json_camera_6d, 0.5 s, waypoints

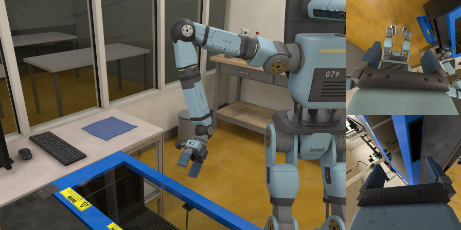R 59 208 1179, -40 83 -40, 42 55 73, 94. L 729 -166 772, -1 92 40, -100 1 -4, 94. Camera 1664, 1 -92 -40
{"right": {"position": [0.059, 0.208, 1.179], "rotation": [-0.818, -0.126, 0.562, 0.415, 0.548, 0.726], "gripper": 0.094}, "left": {"position": [0.729, -0.166, 0.772], "rotation": [0.039, 0.401, -0.915, -0.999, 0.008, -0.039], "gripper": 0.094}}

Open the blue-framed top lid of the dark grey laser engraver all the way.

{"right": {"position": [0.036, 0.234, 1.169], "rotation": [-0.818, -0.125, 0.561, 0.415, 0.547, 0.727], "gripper": 0.094}, "left": {"position": [0.729, -0.166, 0.771], "rotation": [0.039, 0.401, -0.915, -0.999, 0.008, -0.039], "gripper": 0.094}}
